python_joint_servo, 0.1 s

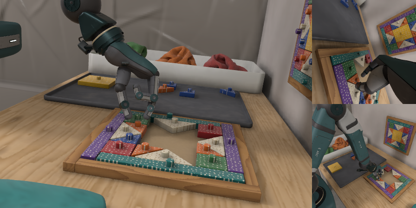R joints 8 26 137 -26 -34, 509 -70 837, 13 -36 -93, 95 31 1, 11, tips 16 28 125, 15 64 126, 7 43 70. Torso joints 591. Base. Camera 586 -661 1033, -7 96 -28, 99 10 9
arm.servo_j([0.141, 0.455, 2.389, -0.450, -0.588])
arm.gripper.move(0.011)
arm.move_thumb(0.016, 0.028, 0.125)
arm.move_index(0.015, 0.064, 0.126)
arm.move_middle(0.007, 0.043, 0.070)
torso.move(0.591)
base.move(0.000, 0.000, 0.000)

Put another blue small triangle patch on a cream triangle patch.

arm.servo_j([0.140, 0.455, 2.388, -0.447, -0.587])
arm.gripper.move(0.010)
arm.move_thumb(0.015, 0.029, 0.125)
arm.move_index(0.015, 0.065, 0.126)
arm.move_middle(0.007, 0.043, 0.072)
